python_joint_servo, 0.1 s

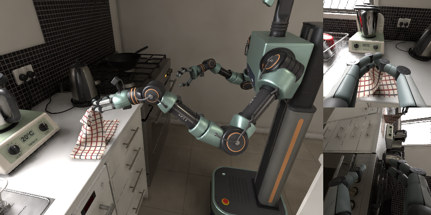R joints -8 28 133 60 -49 -25, 498 -141 980, 71 66 -26, 19 18 96, 52, tips 0 -35 146, 12 34 147, -12 34 147. L joints 33 34 94 29 -52 95, 736 433 1090, 96 5 -26, 5 -100 -1, 0, tips 0 1 141, 12 2 142, -12 -7 146. Torso joints 643. Camera 345 1008 1432, 21 -85 -49, -97 -22 -2
right.servo_j([-0.147, 0.482, 2.328, 1.040, -0.862, -0.432])
right.gripper.move(0.052)
right.move_thumb(0.000, -0.035, 0.146)
right.move_index(0.012, 0.034, 0.147)
right.move_middle(-0.012, 0.034, 0.147)
left.servo_j([0.576, 0.595, 1.642, 0.504, -0.904, 1.663])
left.gripper.move(0.000)
left.move_thumb(0.000, 0.001, 0.141)
left.move_index(0.012, 0.002, 0.142)
left.move_middle(-0.012, -0.007, 0.146)
torso.move(0.643)

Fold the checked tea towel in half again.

left.servo_j([0.561, 0.485, 1.624, 0.373, -0.868, 1.679])
left.move_thumb(0.000, -0.019, 0.127)
left.move_index(0.012, 0.015, 0.134)
left.move_middle(-0.012, 0.016, 0.133)
